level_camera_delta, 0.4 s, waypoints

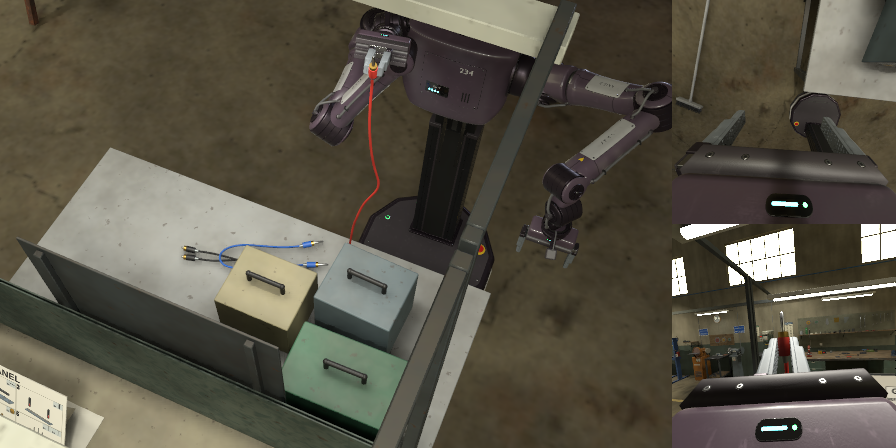R 82 1175 1109, -22 -34 -92, -97 -1 24, 17. L 528 1717 991, 0 100 0, -92 0 38, 110. Base. Camera 2046, 0 85 53, 100 0 0

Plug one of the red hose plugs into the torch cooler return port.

R452445516499500500484 L500500500 B500500500
